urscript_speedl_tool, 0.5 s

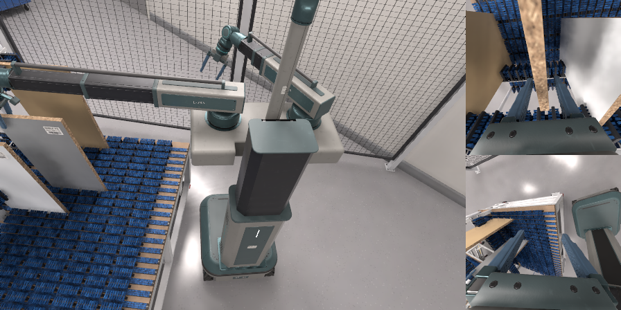R -19 977 1271, -37 92 -13, 88 30 -37, 80. L -837 996 873, -14 99 1, -10 0 -99, 44. Camera 2076, 8 79 61, 99 -10 0

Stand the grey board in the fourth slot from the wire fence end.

speedl(in_tool([0.000, 0.000, 0.000, 0.00, 0.00, 0.00]), a=5) # right
rq_move(0) # right
speedl(in_tool([-0.001, 0.000, 0.001, 0.00, 0.00, 0.00]), a=5) # left
rq_move(242) # left
